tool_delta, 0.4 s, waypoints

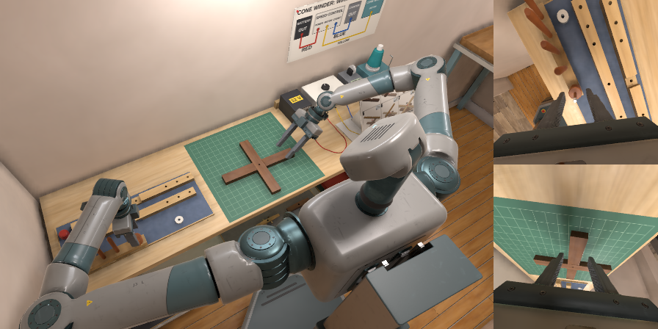R 180 1049 871, -56 77 -30, 47 0 -88, 60. L -343 1023 477, 0 100 0, -25 0 97, 52. Base. Camera 1101, 2 80 60, 100 -3 0

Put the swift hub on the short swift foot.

R521499524500499501500 L499498537500500499500 B500500500
